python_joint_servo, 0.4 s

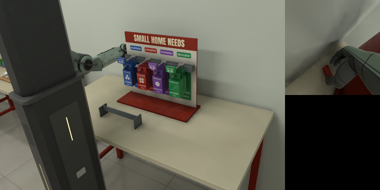R joints 86 46 43 -45 -81 80, -25 -716 805, -16 -1 -99, -94 -30 15, 50, tips 19 22 148, 30 91 150, 8 91 150, -13 49 80. Torso joints 596. Base. Camera -966 440 1522, 58 -66 -47, -78 -62 -9
arm.servo_j([1.509, 0.805, 0.751, -0.792, -1.414, 1.388])
arm.gripper.move(0.050)
arm.move_thumb(0.019, 0.022, 0.148)
arm.move_index(0.030, 0.091, 0.150)
arm.move_middle(0.008, 0.091, 0.150)
arm.move_ring(-0.013, 0.049, 0.080)
torso.move(0.596)
base.move(0.000, 0.000, 0.000)

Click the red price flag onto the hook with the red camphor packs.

arm.servo_j([1.510, 0.809, 0.715, -0.796, -1.390, 1.411])
arm.move_thumb(0.020, 0.022, 0.148)
arm.move_index(0.030, 0.090, 0.150)
arm.move_middle(0.008, 0.090, 0.150)
arm.move_ring(-0.013, 0.048, 0.080)
